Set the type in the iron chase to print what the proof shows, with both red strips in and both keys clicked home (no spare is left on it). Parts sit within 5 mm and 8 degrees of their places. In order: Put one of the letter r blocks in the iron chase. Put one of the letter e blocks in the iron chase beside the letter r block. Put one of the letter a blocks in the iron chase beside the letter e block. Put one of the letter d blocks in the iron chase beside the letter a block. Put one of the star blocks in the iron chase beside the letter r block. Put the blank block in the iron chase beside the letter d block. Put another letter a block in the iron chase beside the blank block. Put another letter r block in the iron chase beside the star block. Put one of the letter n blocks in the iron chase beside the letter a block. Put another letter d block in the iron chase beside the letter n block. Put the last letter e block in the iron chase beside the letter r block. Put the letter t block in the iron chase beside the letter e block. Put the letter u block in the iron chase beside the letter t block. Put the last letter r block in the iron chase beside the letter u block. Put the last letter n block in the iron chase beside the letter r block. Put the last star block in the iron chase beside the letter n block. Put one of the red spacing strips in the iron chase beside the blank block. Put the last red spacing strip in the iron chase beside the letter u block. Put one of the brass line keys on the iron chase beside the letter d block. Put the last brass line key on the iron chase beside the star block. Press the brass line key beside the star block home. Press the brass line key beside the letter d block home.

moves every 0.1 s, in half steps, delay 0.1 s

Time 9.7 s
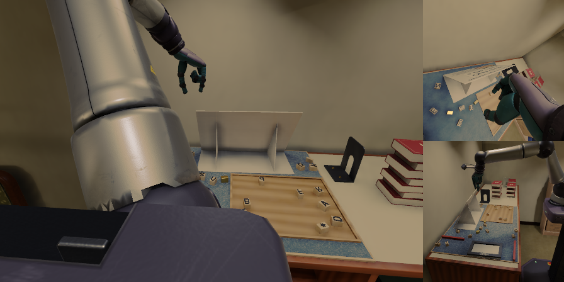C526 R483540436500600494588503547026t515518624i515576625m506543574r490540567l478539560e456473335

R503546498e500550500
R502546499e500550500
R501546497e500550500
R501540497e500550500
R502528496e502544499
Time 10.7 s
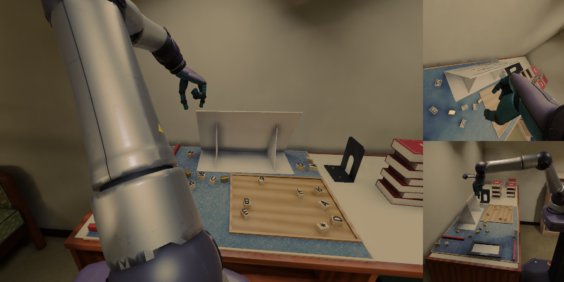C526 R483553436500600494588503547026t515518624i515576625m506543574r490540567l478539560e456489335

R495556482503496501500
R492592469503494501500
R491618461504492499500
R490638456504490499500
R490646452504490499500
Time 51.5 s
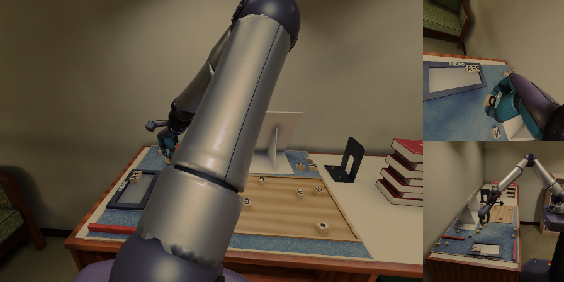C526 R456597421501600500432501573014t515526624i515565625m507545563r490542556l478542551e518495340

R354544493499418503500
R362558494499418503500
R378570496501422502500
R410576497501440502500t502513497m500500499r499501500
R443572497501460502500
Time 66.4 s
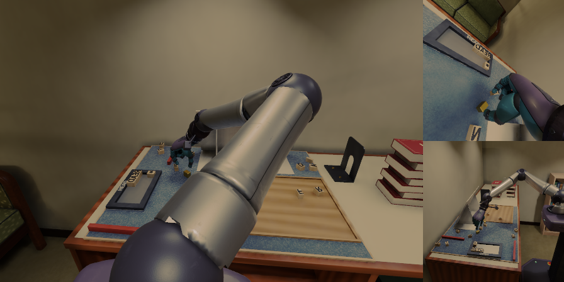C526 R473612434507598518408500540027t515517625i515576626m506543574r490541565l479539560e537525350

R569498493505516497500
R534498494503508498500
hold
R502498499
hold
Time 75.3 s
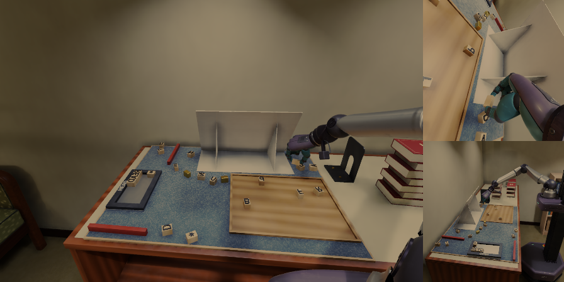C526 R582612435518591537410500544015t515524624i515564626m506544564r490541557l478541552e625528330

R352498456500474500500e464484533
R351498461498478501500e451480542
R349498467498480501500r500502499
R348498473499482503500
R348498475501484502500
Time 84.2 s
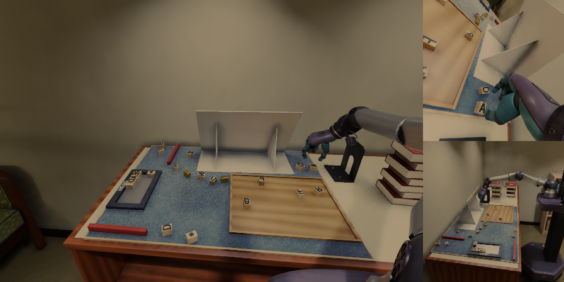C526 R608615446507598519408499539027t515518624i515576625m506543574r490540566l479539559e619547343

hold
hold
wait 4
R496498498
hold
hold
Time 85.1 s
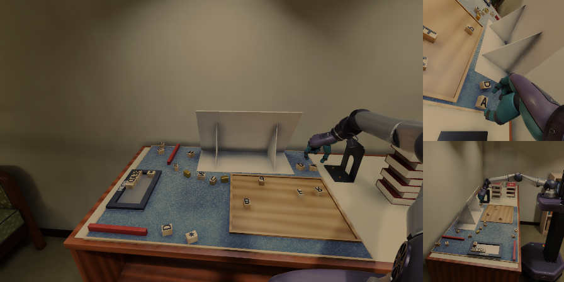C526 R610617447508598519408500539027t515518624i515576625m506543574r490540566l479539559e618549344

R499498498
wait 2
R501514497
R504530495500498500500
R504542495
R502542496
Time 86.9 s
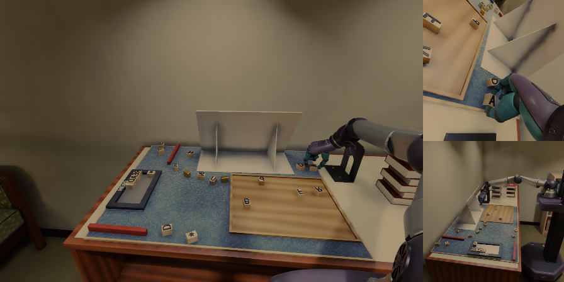C526 R611625447508598519408500538016t515525625i515570625m506543574r490540566l479539559e617554345

R501494497t500500499i500499500
R501470497t500504499i500496499
R498442497t501509498i501491498m500500497r500500497l500501498
R487428492t501513497i501488497l501500497e515462486
R472432483m500500497r500500497e522456479
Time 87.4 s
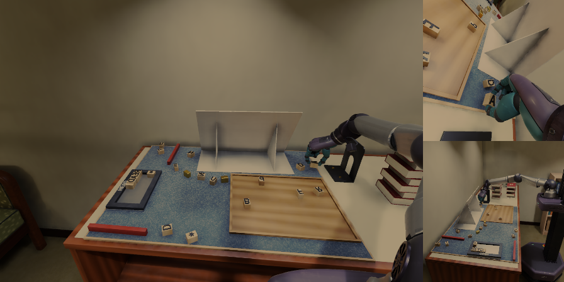C526 R610620447508598519408500539014t515527624i515568625m506543572r490540565l479539558e617552345

R438452467500498500500t501512497i502488497m500500497r500500497l501500497
R403470451m500500497r500500497
R374488439500496500500m500500497r500500497l500500498
R360494436m500500497r500500497l500500498
R354498440499496503500
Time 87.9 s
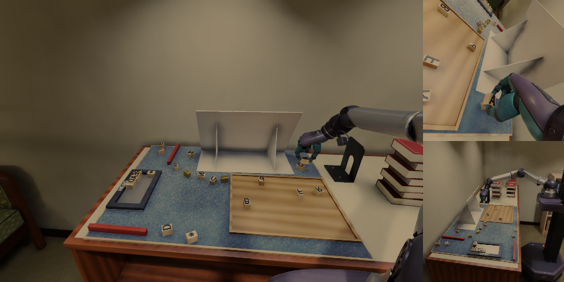C526 R593612438508598520407501537013t515528624i516568625m507544568r490540560l479539554e623539337

R351498444m500500497r500501497l500501498
R352500449
R351498454500496500500e461456521
R348498458m500501498r499501499l500501499e450460530
R347498464500496500500e439462538
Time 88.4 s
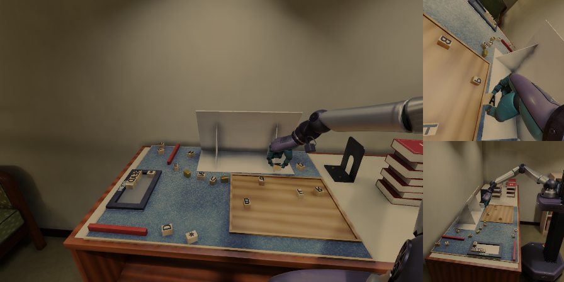C526 R561612428507598519406500535013t515528624i516568625m507544564r490541557l479540552e620527337

R347498466e425456542
R346498469501496502500r500501499l500501499
R346498469
R345498472
R345498475500498500500
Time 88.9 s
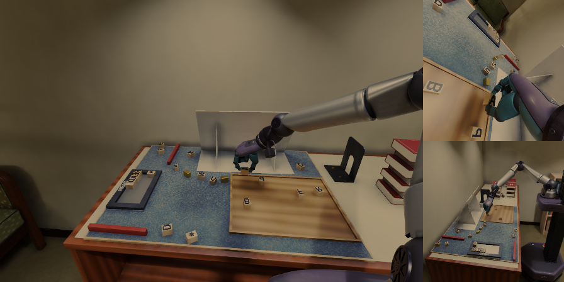C526 R527612421507598520406500533013t515528624i516568625m507545563r490542556l478542551e603518345

R345496479
R347498481500496500500
R347496481
R347498481
R346496484503498501500
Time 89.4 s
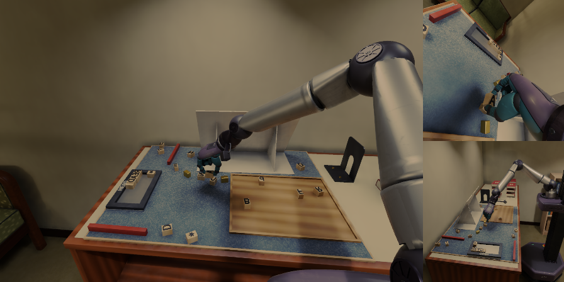C526 R494612417506598519405500531013t515528624i516568625m507545563r490542556l478542551e577512353

R346496484
R346496484501498502500
R347498485500496500500
R347498485
R347498485
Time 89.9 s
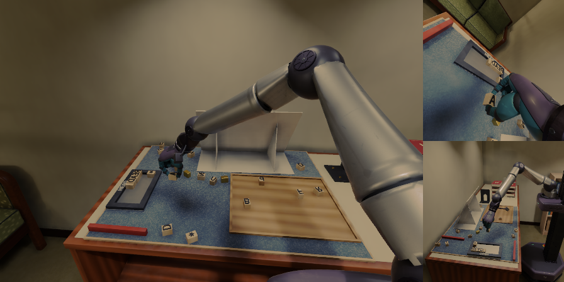C526 R460612414506598519404500529013t515528624i516568625m507545563r490542556l478542551e548514355

R347496485503498501500e383556488
R350498486
R357502486501498502500
R387518488501498502500
R422532491
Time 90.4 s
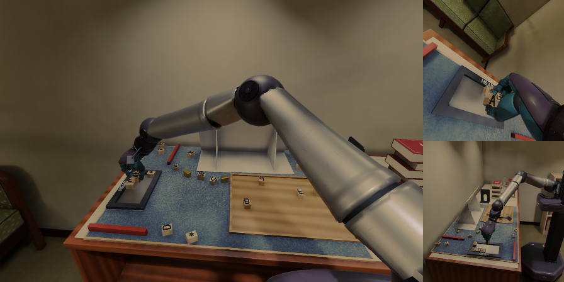C526 R427612412506598519404500528013t515528624i516568625m507545563r490542556l478542551e523526353

R462530494
R486514497
hold
hold
hold
hold
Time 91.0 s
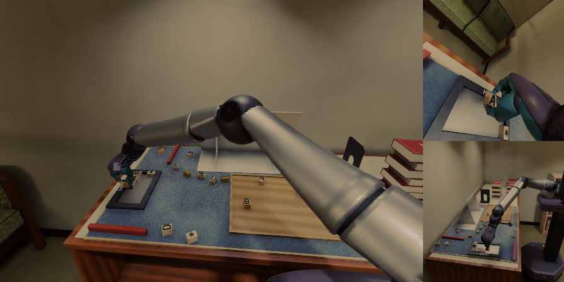C526 R419617411506598520404500527013t515528624i516568625m507545563r490542556l478542551e514535351

hold
R503498498
R505498497
hold
R503496498
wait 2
R503506498500494500500
R505516497500490500500
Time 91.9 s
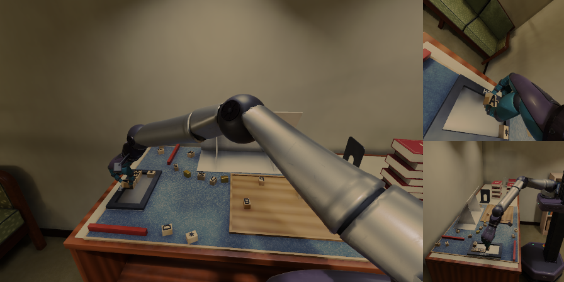C526 R420617411505598520404500527013t515528624i516568625m507545563r490542556l478542551e514535351

R507526496500490500500
R505528497
R501522502
R500512507
R498506508
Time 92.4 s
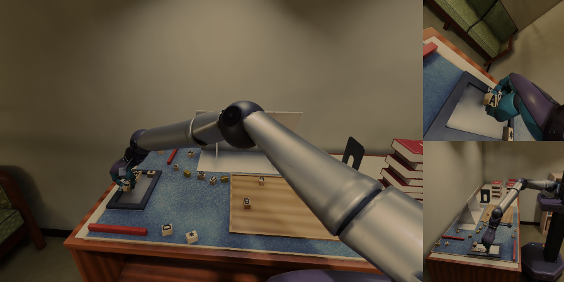C526 R420621411505598520403500522013t515528624i516568625m507545563r490542556l478542551e515539352

R500500507
R499498503
hold
hold
hold
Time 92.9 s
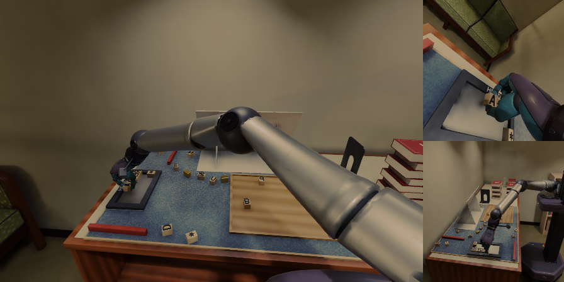C526 R420622413505598520403500522013t515528624i516568625m507545563r490542556l478542551e514542352

hold
hold
R502496499t500506499i500494499
Rt501500500i500499500
Rt500498500i500502500
R503492498t500496500i500504500
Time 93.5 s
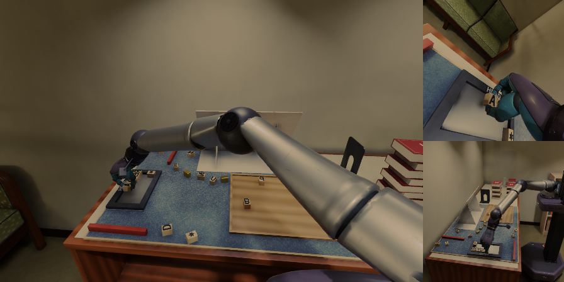C526 R420622413505598520403500522014t515527624i515569625m507545563r490542556l478542551e514542352

R502480496t499492500i500507500m500499503r500499502l500499501
R505464497i500507500m500499506r500497503l501498505
R516450495500494500500i500503500r500499506l500499504
R533446493498486501500m500500506r500499504l501498504
R572456486496468501500m500500506r500500503l500499504
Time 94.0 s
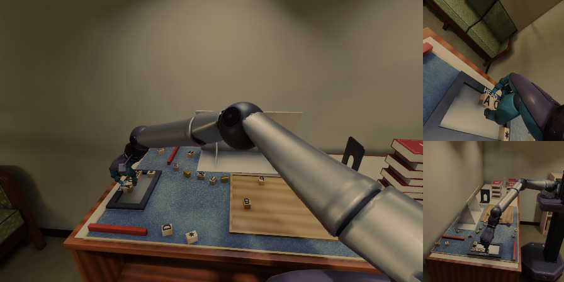C526 R420618413504598520402500521026t515519624i515576625m507543568r490540559l478540554e516538352

R608470479493452500500r500500502l501499504
R637482475493442500500r500500502
R649486472491438501500r500500502e652510546
R652488473490436499500r500500502l500500501
R654490473489436498500r500500502
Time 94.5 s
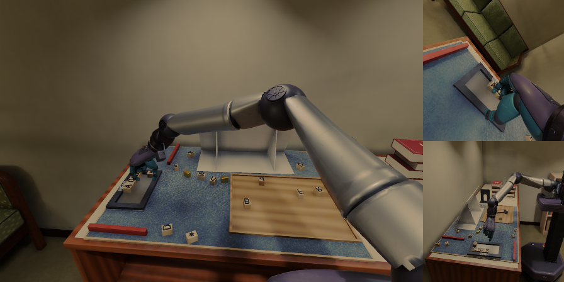C526 R442612409499599517401500489026t515518624i515576625m507543574r490540564l479539559e541532361

R654490476489438498500
R655492478491440497500
R656492479490442495500
R654494480488444493500
R655494482489446490500e564514496
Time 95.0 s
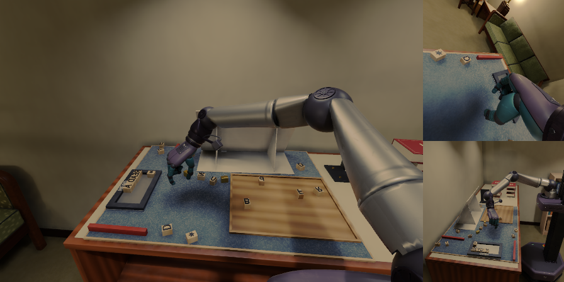C526 R475610404495599509416500446026t515518624i515576625m507543574r490540566l479539560e565535364

R654494483489448490500e558510493
R655494485491448489500
R654496488491450489500
R655496492492450488500
R656498494491452487500
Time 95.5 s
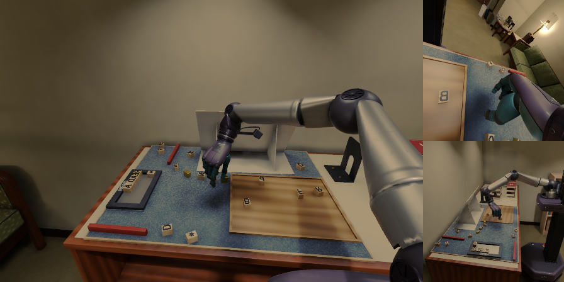C526 R508609401499600502443501418026t515518624i515576625m507543574r490540566l479539560e579536362

R655498496493452486500
R655500496493454486500e536496489
R655500499495456484500e536496489
R654502502496458483500e535494487
R654504505496458483500e532490484
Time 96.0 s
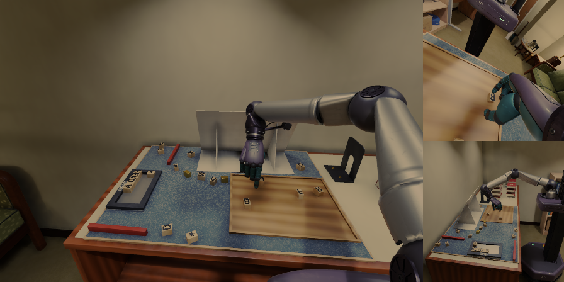C526 R541609400508600498474500403026t515518624i515576625m507543574r490540566l479539560e588533359

R653506507498458482500e529490486
R654508512498460482500e531494485
R653510515500460481500
R650512517500462481500
R641514518502466482500
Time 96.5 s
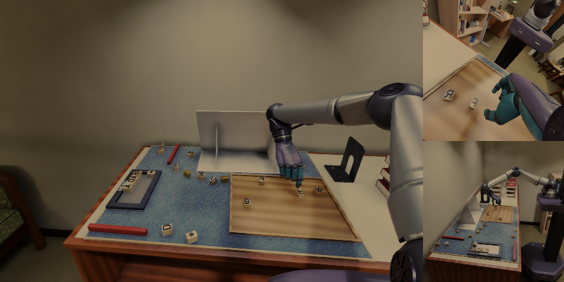C526 R574610402519598501504500400026t515518624i515575625m507543574r490540566l479539560e595531355

R614526517502472484500
R581534511502480489500
R545530507
hold
hold
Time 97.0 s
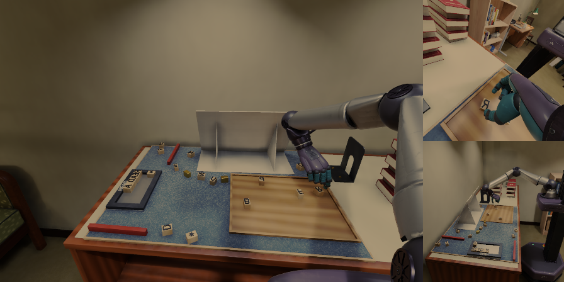C526 R596616406528596507523500403026t515518624i515575625m507543574r490540566l479539560e599531353

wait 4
R499500498
hold
hold
R500516500
R500532500e499530510
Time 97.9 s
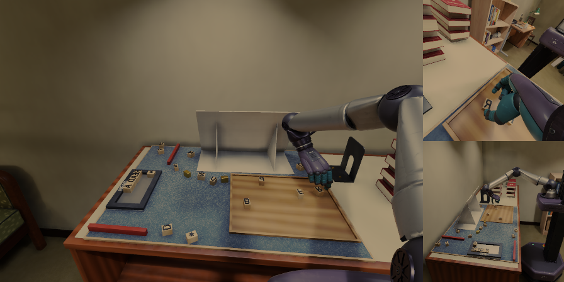C526 R597617406528596507523500403026t515518624i515575625m507543574r490540566l479539560e599532354

R498544501
R498542501
R500528500
hold
hold
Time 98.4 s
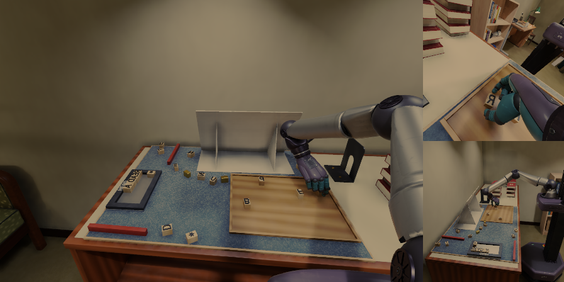C526 R597625407528596507523500403026t515518624i515575625m507543574r490540566l479539560e599537355

hold
R501500497t500505500i499496500
hold
Rt500505500i500496500
Rt500504500i500495500
Rt500504500
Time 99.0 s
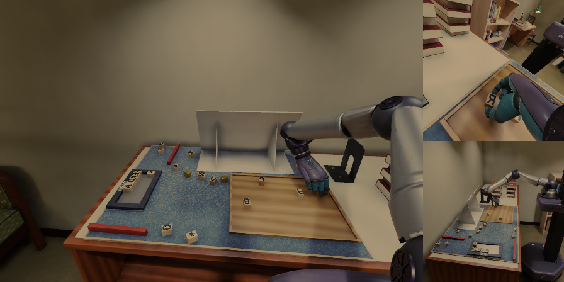C526 R597625407528596507524500403020t515523624i515572625m507543574r490540566l479539560e599538355

Rt500504500i500496500
Rt500505500i500495500
R499494498t500501500i500499500
R499470498t501505499i501495499l500500499
R498444497500502500500t501510497i502490497m500500497r500500497l501500498
R492430491500510500500t501513496i502487496l501500497
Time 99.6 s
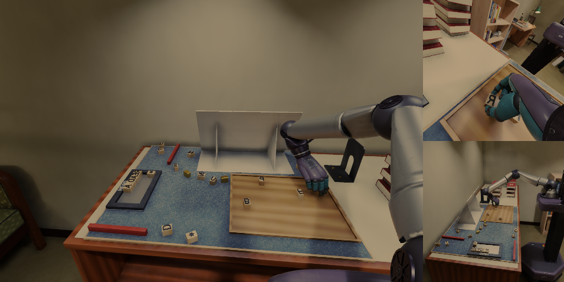C526 R597624407528596507524500403015t515526625i515568626m507543574r490540566l479539559e599537355

R480432480500522500500m500500497r500500497
R451450458500550500500t501513497i501488497m500500497r500500497l501501497e510482489
R425466439500576500500m500500497r500500497e518494488
R414486434500596500500m500500497l500500498
R417496442498604501500m500500497r500500497l500500498
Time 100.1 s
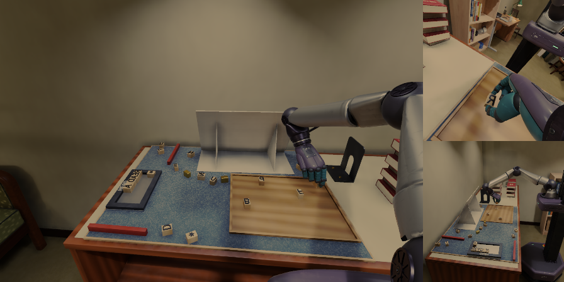C526 R590612401529596500498501400013t515527624i515567625m507544569r490540561l479540555e600530352

R433504460498598501500
R454506477498584501500i502487497m500500497r500501497l500501498
R475504490498556501500
hold
Rm500501498r499501499l500501499
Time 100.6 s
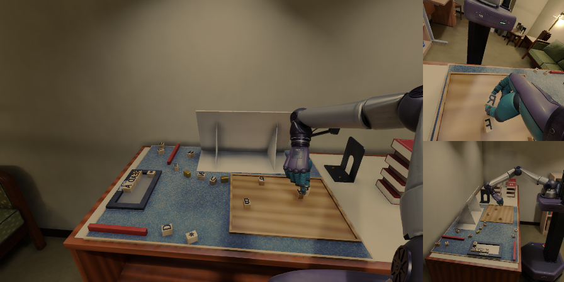C526 R576612392524595482438500421013t515527624i515567625m507544565r490540557l479540552e606531349

hold
hold
Rr500502499l500501499 B500502500
B500508500
B500516500
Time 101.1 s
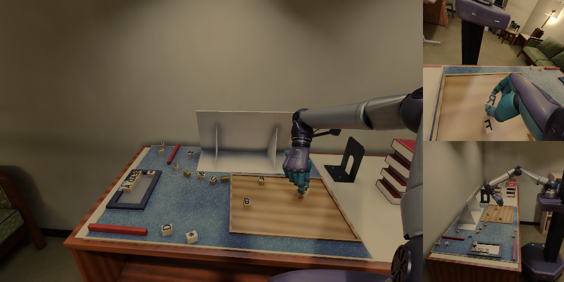C526 R575612392522596481435500424014t515527624i515567625m507545563r490542556l478542551e607531349

B500525500
B500534500
B500541500
B500547500
B499553500
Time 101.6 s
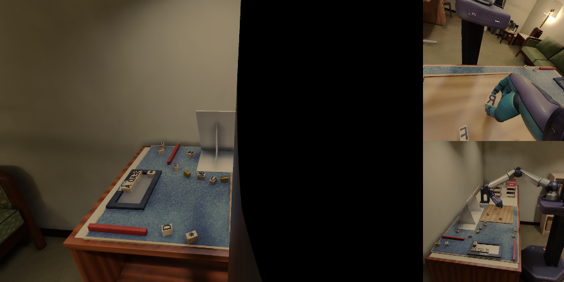C526 R558612394522596481435500424014t515527624i515567625m507545563r490543556l478542551e592531350

B499559500
B500563500
B500566499
B500568499
B500570500
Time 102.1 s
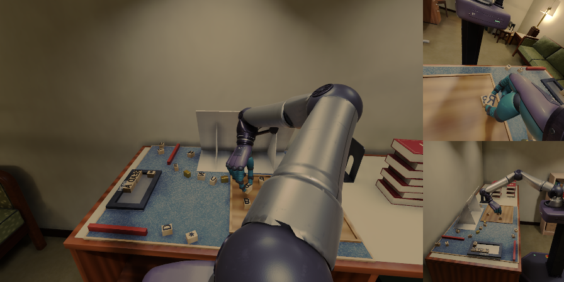C526 R525612397522596481435500424014t515527624i515567625m507545563r490543556l478542551e560531353

B500570500
B499569500
B499567500
B500564500
B500560500
